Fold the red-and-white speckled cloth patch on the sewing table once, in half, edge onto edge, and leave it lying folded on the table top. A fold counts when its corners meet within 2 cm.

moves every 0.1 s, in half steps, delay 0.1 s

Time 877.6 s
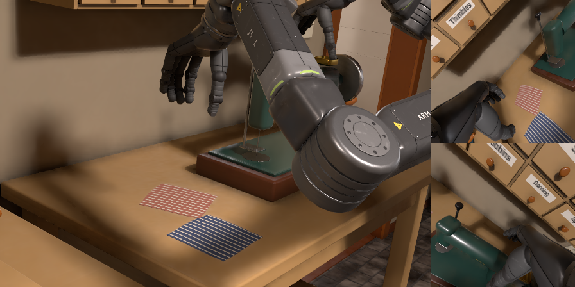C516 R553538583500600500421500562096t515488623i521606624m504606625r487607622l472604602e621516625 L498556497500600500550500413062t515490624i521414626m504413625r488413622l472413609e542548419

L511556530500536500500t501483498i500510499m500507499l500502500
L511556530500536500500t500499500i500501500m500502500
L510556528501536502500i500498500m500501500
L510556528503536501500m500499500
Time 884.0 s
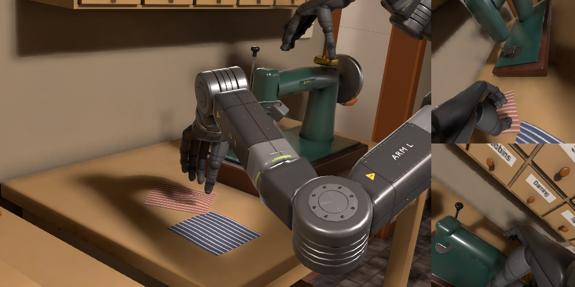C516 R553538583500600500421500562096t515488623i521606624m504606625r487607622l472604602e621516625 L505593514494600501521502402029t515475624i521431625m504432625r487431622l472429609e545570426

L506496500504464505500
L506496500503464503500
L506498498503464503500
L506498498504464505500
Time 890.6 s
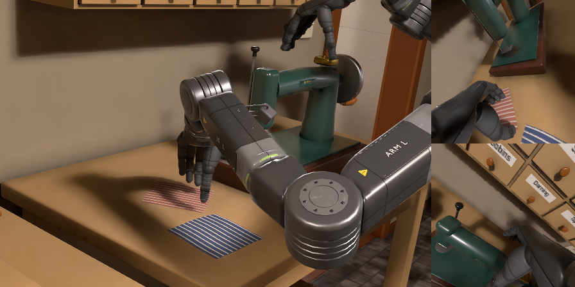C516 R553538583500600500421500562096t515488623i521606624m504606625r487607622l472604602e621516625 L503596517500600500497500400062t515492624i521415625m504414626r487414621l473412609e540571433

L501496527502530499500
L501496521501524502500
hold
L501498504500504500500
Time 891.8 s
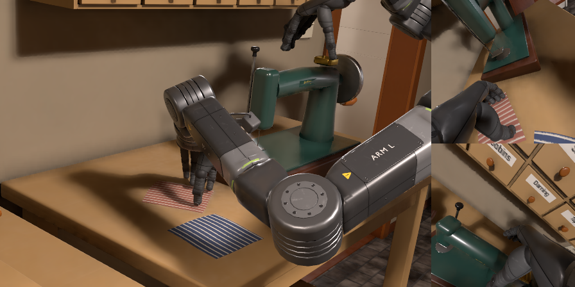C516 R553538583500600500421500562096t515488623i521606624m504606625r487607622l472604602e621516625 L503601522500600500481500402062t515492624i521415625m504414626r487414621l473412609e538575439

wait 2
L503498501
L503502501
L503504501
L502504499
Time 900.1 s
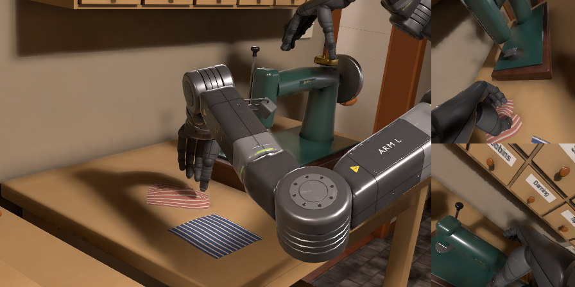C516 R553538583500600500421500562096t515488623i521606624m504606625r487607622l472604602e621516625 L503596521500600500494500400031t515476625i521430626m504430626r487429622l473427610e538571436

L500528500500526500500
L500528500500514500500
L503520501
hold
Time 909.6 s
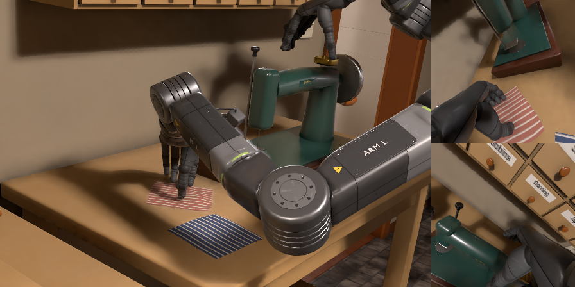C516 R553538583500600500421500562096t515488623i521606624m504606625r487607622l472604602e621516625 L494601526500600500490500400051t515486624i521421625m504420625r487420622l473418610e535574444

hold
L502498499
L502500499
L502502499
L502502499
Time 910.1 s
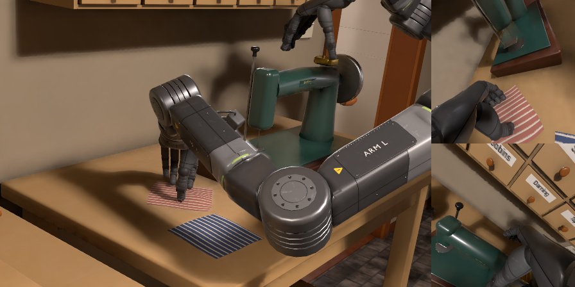C516 R553538583500600500421500562096t515488623i521606624m504606625r487607622l472604602e621516625 L494602525500600500491500400051t515486624i521421625m504420625r487420622l473418610e535574444

L502504499
hold
Lm501500500
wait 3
L497504499
L488504496500502500500t500499501m500501501
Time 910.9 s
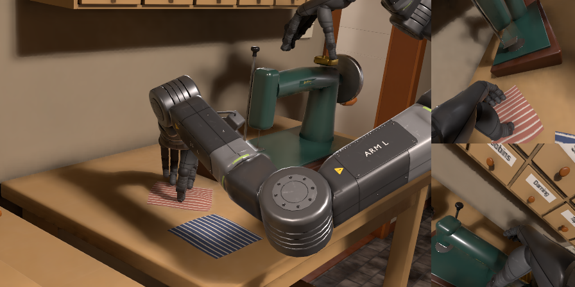C516 R553538583500600500421500562096t515488623i521606624m504606625r487607622l472604602e621516625 L494602525500600501490501400051t516486624i521420625m505420625r487420622l473418610e535574444

L475504490500506500500i499500500
L464504481500510500500
L460504472498512501500t499501500m499500500
L460504465498514501500t498502500
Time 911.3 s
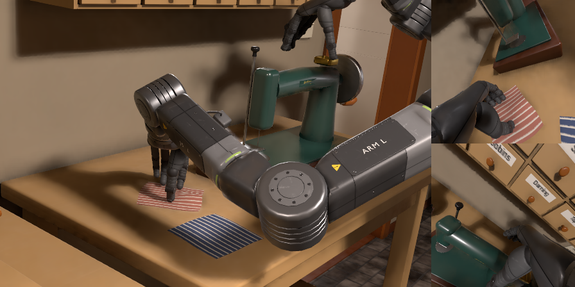C516 R553538583500600500421500562096t515488623i521606624m504606625r487607622l472604602e621516625 L487602522500600500485500401048t516483625i520420625m504421626r487420622l473418610e533573447

L463504462500512500500t498503500i501500500
L466504459500510500500t498503500
L469504456500510500500
L469504456500508500500t498504500
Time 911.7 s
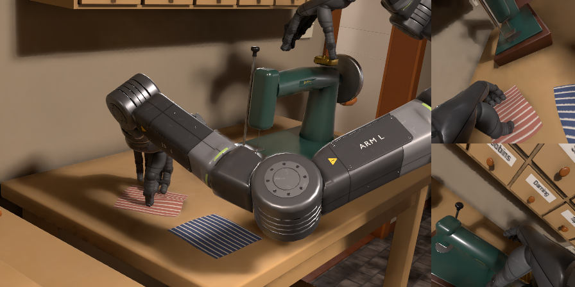C516 R553538583500600500421500562096t515488623i521606624m504606625r487607622l472604602e621516625 L479602513500600501476501403049t515484625i521420625m504421626r487420622l473418610e532570448

L470504458497506499500
L471504455497504499500
L475504454500504500500
L480504450t500502500
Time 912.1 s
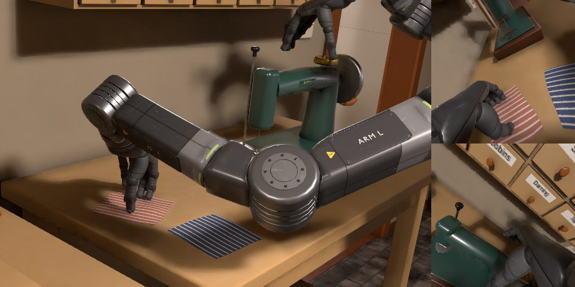C516 R553538583500600500421500562096t515488623i521606624m504606625r487607622l472604602e621516625 L473602505500600501473501404051t514486625i521420625m504420625r487420622l473418610e530567448

L485504446
L489502445
L493502445t501502500
L498504446m501501500
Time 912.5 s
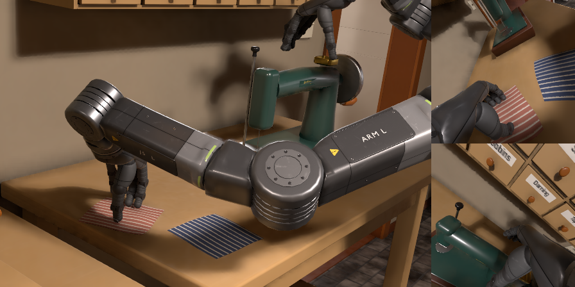C516 R553538583500600500421500562096t515488623i521606624m504606625r487607622l472604602e621516625 L470602494500600501473501404051t514486624i521420625m504420625r487420622l473418610e531565444

L502504453
L504502464t501502500
L505502479
L503502490t502501500
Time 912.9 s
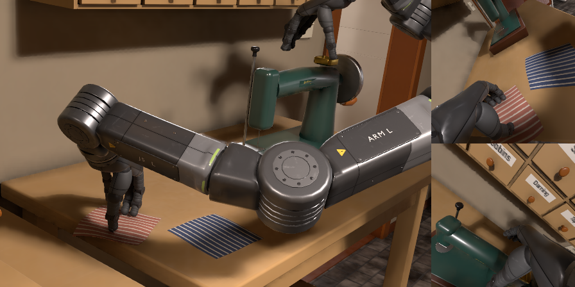C516 R553538583500600500421500562096t515488623i521606624m504606625r487607622l472604602e621516625 L471602487500600501473501404052t514487624i521421625m504421625r487420622l473418610e532564440

hold
hold
L502482499t501503500i500498500m499498500r500497500l500498499
L501468497499500498500
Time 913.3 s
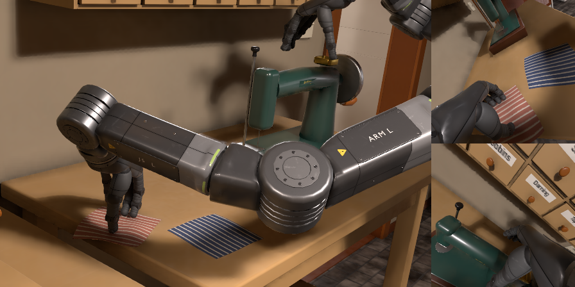C516 R553538583500600500421500562096t515488623i521606624m504606625r487607622l472604602e621516625 L470600486500600501473501404054t516488624i521419625m504420625r487419622l473417609e532564440

L497466484511498496500t500501500l500498500
L491474469525494493500t499499500m500499500
L489482462533492492500
L488490460537494491500
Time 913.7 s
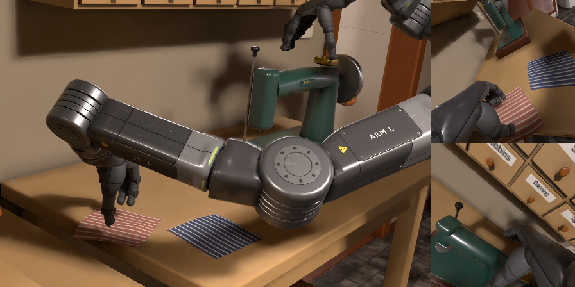C516 R553538583500600500421500562096t515488623i521606624m504606625r487607622l472604602e621516625 L469595482504599516477516404055t515488624i521419625m504418625r487418622l473415609e532562439

L489502462535494492500
L492510465533496492500
L494518470529496492500
L498522477521498495500
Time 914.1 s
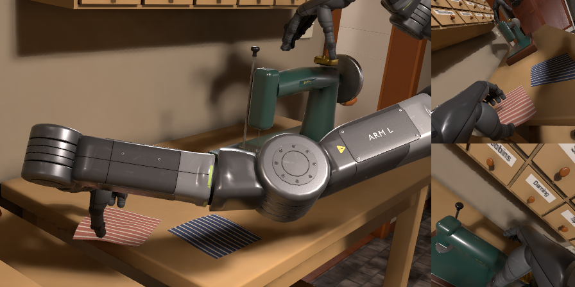C516 R553538583500600500421500562096t515488623i521606624m504606625r487607622l472604602e621516625 L466597475509591540482541411055t515488624i521419625m504418625r487418622l473416609e529560444

L502514489512500498500
hold
hold
hold
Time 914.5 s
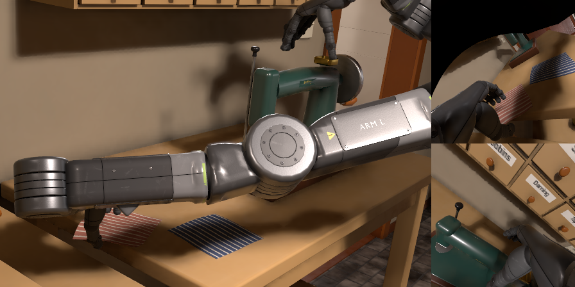C516 R553538583500600500421500562096t515488623i521606624m504606625r487607622l472604602e621516625 L466599473509589545482546413055t515488624i521419625m504418625r487418622l473416609e526557448

hold
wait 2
L507498502
hold
hold
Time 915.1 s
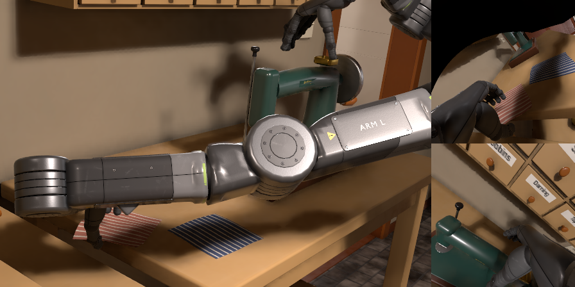C516 R553538583500600500421500562096t515488623i521606624m504606625r487607622l472604602e621516625 L466600473509589545482546413055t515488624i521419625m504418625r487418622l473416609e527558447

hold
L506502504
L505508509502498499500
L506510511
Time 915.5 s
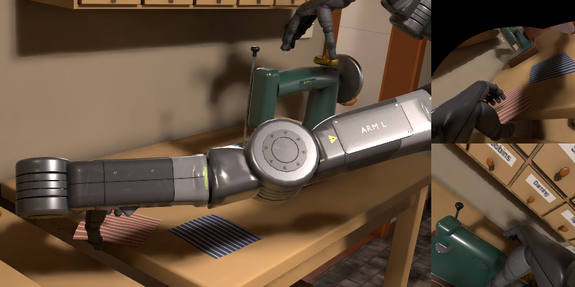C516 R553538583500600500421500562096t515488623i521606624m504606625r487607622l472604602e621516625 L466601474509589545483546413055t515488624i521419625m504418625r487418622l473416609e527559447

L506510511
L507508513
L509508514
L509506514
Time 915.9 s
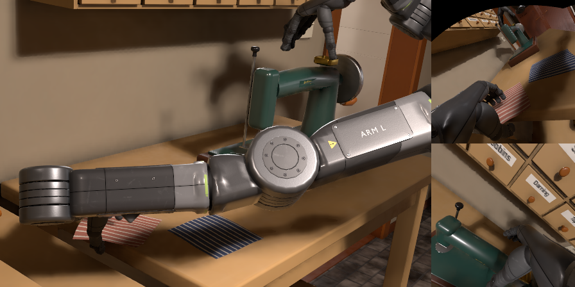C516 R553538583500600500421500562096t515488623i521606624m504606625r487607622l472604602e621516625 L467604477510589545483546413055t515488624i521419625m504418625r487418622l473416609e528562447

L509500514
L507494514
L506488511499500503500
L505482507
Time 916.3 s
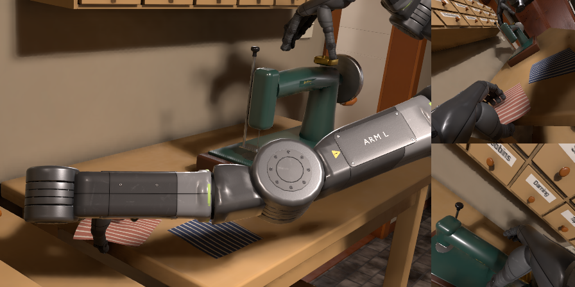C516 R553538583500600500421500562096t515488623i521606624m504606625r487607622l472604602e621516625 L467603479509589545482546413055t515488624i521419625m504418625r487418622l473416609e530565445

L505480502496500501500
L505480502494502500500
L506480504492504501500
L505480509491504503500
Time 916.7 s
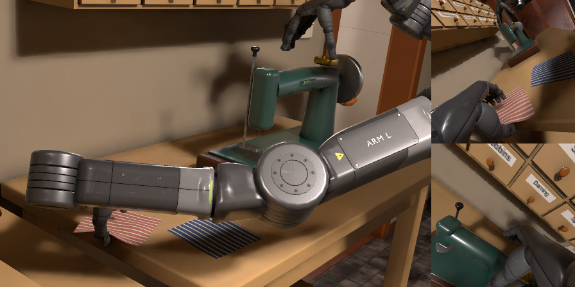C516 R553538583500600500421500562096t515488623i521606624m504606625r487607622l472604602e621516625 L468599480509591540481541411055t515488624i521419625m504418625r487418622l473416609e531564444

L507482513487504505500
L508488512486504503500
L508492512488504502500
L507494508
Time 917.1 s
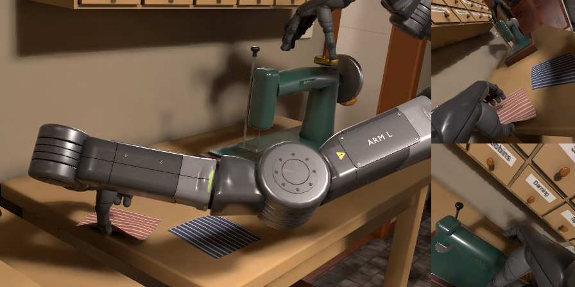C516 R553538583500600500421500562096t515488623i521606624m504606625r487607622l472604602e621516625 L469598482508594532477533408055t515488624i521419625m504418625r487418622l473416609e531564442

hold
hold
L503496501
hold
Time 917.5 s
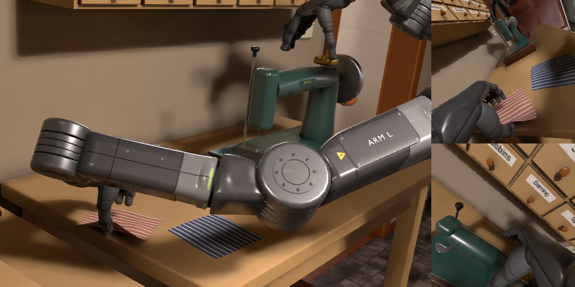C516 R553538583500600500421500562096t515488623i521606624m504606625r487607622l472604602e621516625 L469598482508594532477533408055t515488624i521419625m504418625r487418622l473416609e531564442

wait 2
Lt500497500i500503500m500503500r500503500l500502500
Lt500495500i500505500m500505500r500505500l500504500
Lt500495500i500505500m500505500r500505500l500504500
Lt500496500i500505500m500505500r500505500l500504500
Lt500496500i500505500m500505500r500505500l500504500
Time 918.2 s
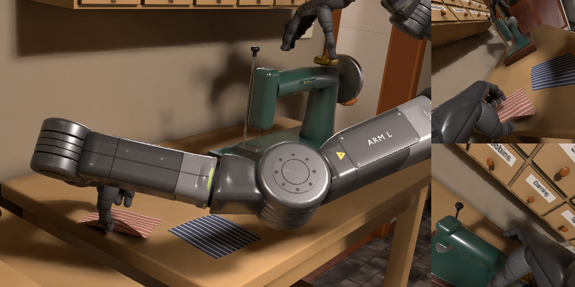C516 R553538583500600500421500562096t515488623i521606624m504606625r487607622l472604602e621516625 L469598482508594532477533408044t515483624i521424625m504424625r487423622l473420609e531564442

Lt500496500i500505500m500505500r500506500l500504500
Lt500496500i500505500m500505500r500506500l500504500
Lt500496500i500505500m500505500r500506500l500504500
Lt500496500i500505500m500505500r500506500l500504500
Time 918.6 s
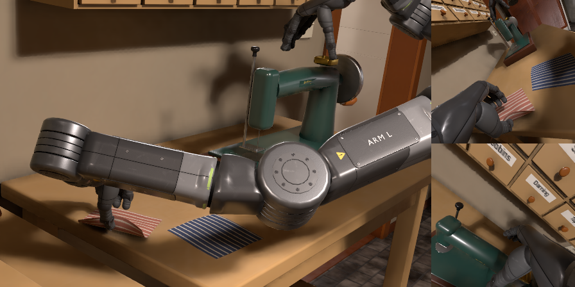C516 R553538583500600500421500562096t515488623i521606624m504606625r487607622l472604602e621516625 L469598482508594532477533408033t515478624i521431625m504431625r487431622l472426609e531564442

Lt500496500i500505500m500505500r500506500l500504500
Lt500496500i500505500m500505500r500506500l500504500
Lt500496500i500505500m500505500r500506500l500505500
Lt499495500i500505500m500505500r500506500l500505500
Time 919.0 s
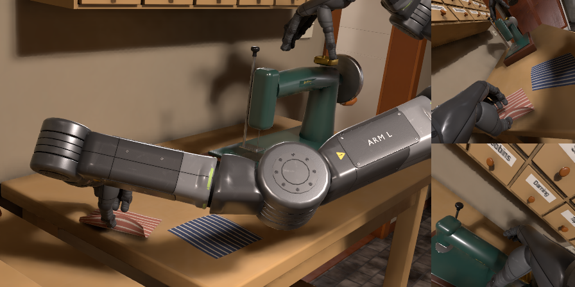C516 R553538583500600500421500562096t515488623i521606624m504606625r487607622l472604602e621516625 L469598482508594532477533408022t516474624i521437625m504437625r487439622l472431609e531564442

Lt499495500i500505500m500505500r500506500l500506500
Lt500495500i500505500m500505500r500506500l500506500
Lt500495500i500505500m500505500r500506500l500506500
Lt500495500i500505500m500505500r500506500l500506500
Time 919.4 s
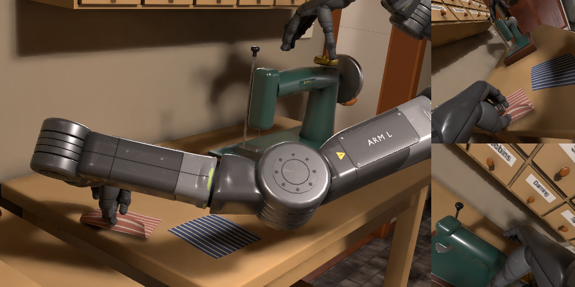C516 R553538583500600500421500562096t515488623i521606624m504606625r487607622l472604602e621516625 L469598482508594532477533408009t515467624i521444626m504444626r487446622l472439610e531564442

Lt500495500i500506500m500506500r500506499l500506500
Lt500495500i500506500m500506500r500505499l500506500
Lt500495500i500506499m500506500l500506500
Lt500494499i499506498l501506500
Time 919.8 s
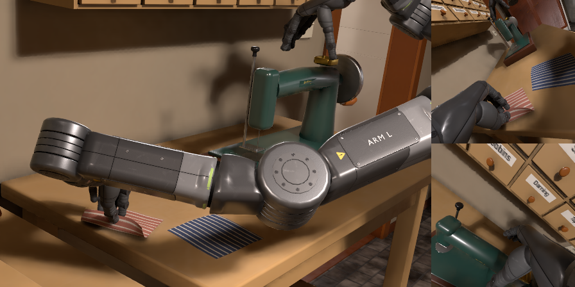C516 R553538583500600500421500562096t515488623i521606624m504606625r487607622l472604602e621516625 L469598482508594532477533408000t515464625i522448626m504450626r487452621l472446610e531564442

Lt500492499
Lt501491497m500503498
Lt502485495i499508497m501505497
Lt502481493i499510496m501507497
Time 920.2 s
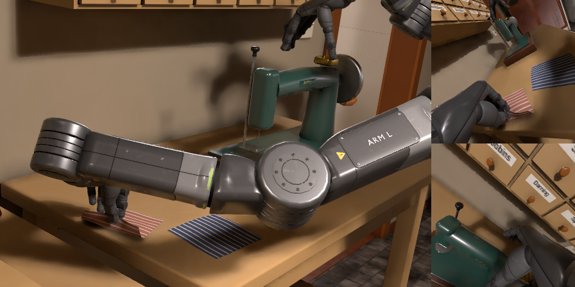C516 R553538583500600500421500562096t515488623i521606624m504606625r487607622l472604602e621516625 L469598482508594532477533408000t515460624i521451625m504451626r487453621l473451610e531564442

Lt502482493m501507497
hold
hold
hold
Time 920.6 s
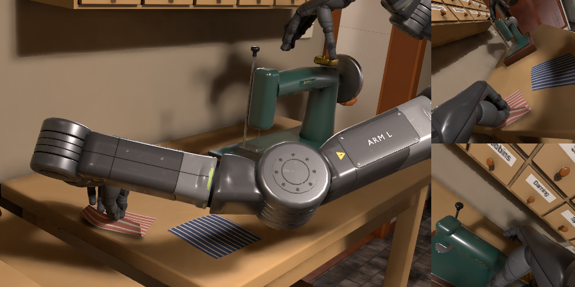C516 R553538583500600500421500562096t515488623i521606624m504606625r487607622l472604602e621516625 L469598482508594532477533408000t514458624i522451625m504454625r487453621l473451610e531564442

hold
hold
hold
hold
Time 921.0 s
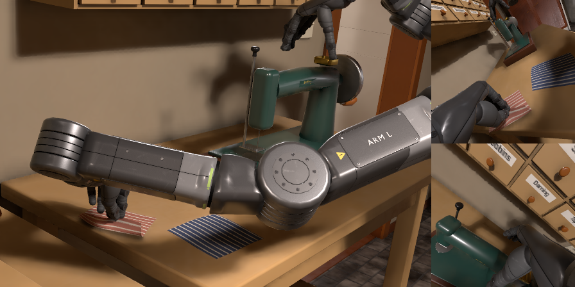C516 R553538583500600500421500562096t515488623i521606624m504606625r487607622l472604602e621516625 L469598482508594532477533408000t514458624i522451625m504454625r487453621l473451610e531564442

hold
hold
hold
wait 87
L503488503489502504500
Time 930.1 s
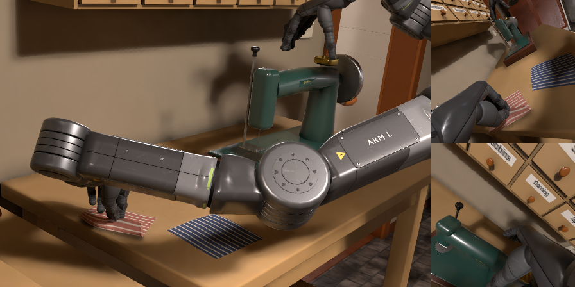C516 R553538583500600500421500562096t515488623i521606624m504606625r487607622l472604602e621516625 L469598482508594532477533408000t514458624i522451625m504454625r487453621l473451610e531564442

L505478507477502508500
L505472513472502510500
L505476515467500509500
L506480517465500510500e495482498
